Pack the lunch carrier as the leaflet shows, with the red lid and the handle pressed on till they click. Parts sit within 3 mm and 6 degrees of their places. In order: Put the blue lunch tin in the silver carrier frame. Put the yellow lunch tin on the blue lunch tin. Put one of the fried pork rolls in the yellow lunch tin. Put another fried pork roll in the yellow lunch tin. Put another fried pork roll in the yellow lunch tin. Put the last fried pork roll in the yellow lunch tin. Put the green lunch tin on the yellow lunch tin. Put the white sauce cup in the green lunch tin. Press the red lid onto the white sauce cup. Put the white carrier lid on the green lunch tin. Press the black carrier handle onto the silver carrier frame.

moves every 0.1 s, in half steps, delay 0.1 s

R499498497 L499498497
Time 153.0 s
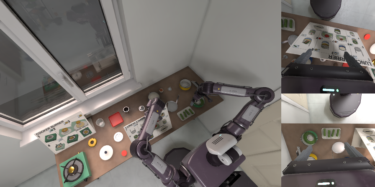C558 R601768383500600500417500444110e666687347 L503764348500600500418500443110e486689275

R499494497 L499496497
R499486497e496486502 L500488496e502490504
R500474496e495474504 L500474496e501476503
R500464496e495462504 L500462496e500466504
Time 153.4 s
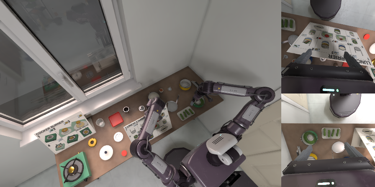C558 R601766383500600500417500444110e666686347 L503762348500600500418500443110e486688275

R500454496e495456501 L500456496e502460504
R499446497e494452499 L499448497e505456503
R499450497e493454500 L499450497e504458505
R499458497e494458503 L499458497e502460504
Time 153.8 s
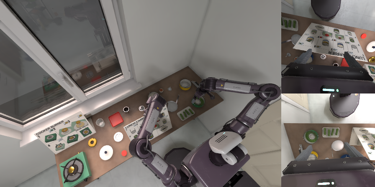C558 R601756383500600500417500444110e666677347 L503751348500600500417500444110e486679275

R500460496e495460504 L499462497e502462504
R499458497e495458501 L499458497e502462504
R499460497e494460503 L500460496e500464504
R500460496e495458504 L500460496e500462504
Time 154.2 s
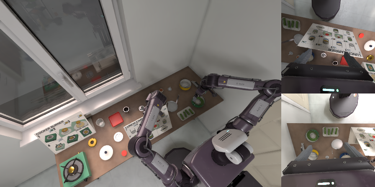C558 R601747383500600500417500444110e666668347 L503742348500600500417500444110e486670275

R500456496e495456501 L500458496e502460504
R499458497e494458503 L499460497e502462504
R499460497e495460504 L499462497e501462505
R500460496e495458504 L499460497e501462505
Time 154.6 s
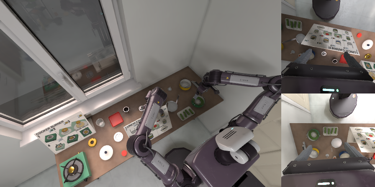C558 R601738383500600500417500444110e666659347 L503733348500600500418500443110e486661275

R500456496e495456501 L500456496e502460504
R500456496e494458503 L500458496e502460504
R500458496e494458503 L499458495e502462504
R499464497e492460505 L499464495e500464504
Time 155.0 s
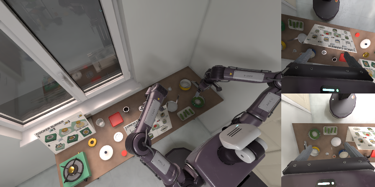C558 R601729383500600500417500444110e667650347 L503724348500600500418500443110e486652275

R499474497e493464508 L499474497e497468505
R499486497 L499488497
hold
hold
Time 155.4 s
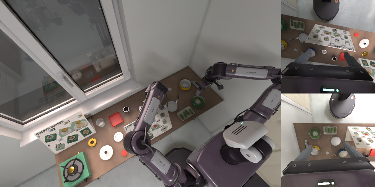C558 R601725383500600500417500444110e666643347 L503720348500600500418500443110e486646275

hold
hold
hold
B502500499
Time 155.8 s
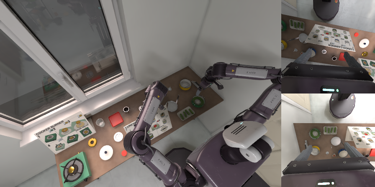C558 R601724383500600500417500444110e667644347 L503720348500600500417500443110e486646275

B507501496
B514502492
B521503489
R495500501 B527503485
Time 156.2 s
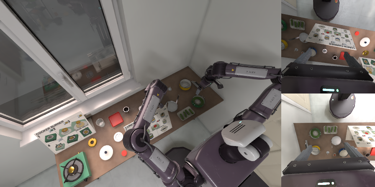C558 R601724385500600500416500445110e665644349 L502719352500600500417500445110e484646279

B533504482
B538504479
B541505477
B544505476
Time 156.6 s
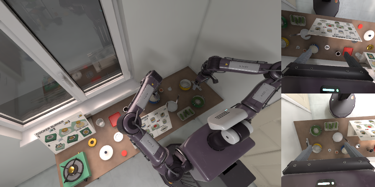C558 R598724397500600500413500450110e661644356 L498720369500600500413500450110e476646296

B546505475
B547505474
B546505474
B545505475
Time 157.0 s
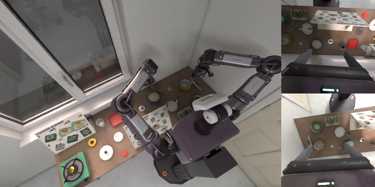C558 R596724411500600500410500457110e656644365 L494720392500600500410500457110e467646320

B543505476
B540505478
B536504480
B530503483
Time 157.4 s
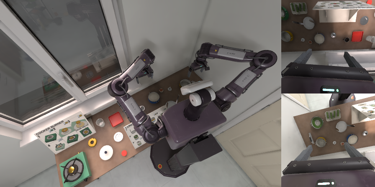C558 R595724425500600500407500464110e652644375 L492720413500600500407500463110e459646343

B525503486
B518503490
B512502494
hold
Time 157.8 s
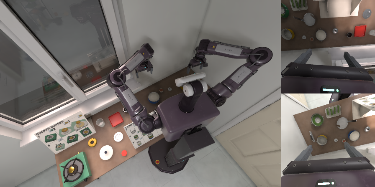C558 R595725433500600500406500467110e650644380 L492720425500600500406500467110e456646358

hold
hold
hold
hold
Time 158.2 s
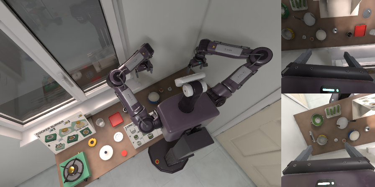C558 R595724432500600500405500467110e649644381 L492719424500600500406500467110e455646359

hold
hold
hold
hold
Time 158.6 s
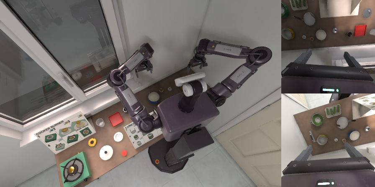C558 R595725433500600500405500467110e649644381 L491720425500600500406500467110e456646359

L500498494
R501498496
R504500501
R511500505501500502500
